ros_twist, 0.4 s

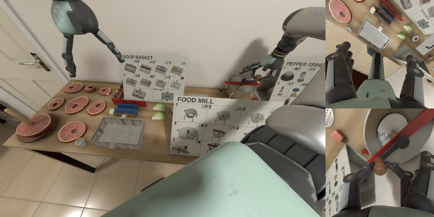R 371 -818 177, 9 -12 -99, 95 32 5, 19, tips 0 -20 145, 23 93 137, 0 17 147, -23 94 137. L 520 -1 395, 0 0 -100, 0 -100 0, 126, tips 0 76 145, 23 -74 147, 0 -74 147, -23 -74 147. Base. Camera 123 -39 570, 57 -29 -77, -45 -89 0

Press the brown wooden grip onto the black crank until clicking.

right_twist: {linear: {x: 0.001, y: 0.001, z: -0.001}, angular: {x: 0.00, y: 0.00, z: 0.00}}
right_gripper: {position: 0.021}
right_thumb: {thumb_x: 0.000, thumb_y: -0.007, thumb_z: 0.001}
right_index: {index_x: 0.000, index_y: 0.000, index_z: 0.002}
right_middle: {middle_x: 0.000, middle_y: 0.014, middle_z: 0.005}
right_ring: {ring_x: 0.000, ring_y: 0.000, ring_z: 0.000}
left_twist: {linear: {x: 0.000, y: 0.000, z: 0.000}, angular: {x: 0.00, y: 0.00, z: 0.00}}
left_gripper: {position: 0.126}
left_thumb: {thumb_x: 0.000, thumb_y: 0.000, thumb_z: 0.000}
left_index: {index_x: 0.000, index_y: 0.000, index_z: 0.000}
left_middle: {middle_x: 0.000, middle_y: 0.000, middle_z: 0.000}
left_ring: {ring_x: 0.000, ring_y: 0.000, ring_z: 0.000}
cmd_vel: {linear: {x: 0.000, y: 0.000}, angular: {z: 0.000}}
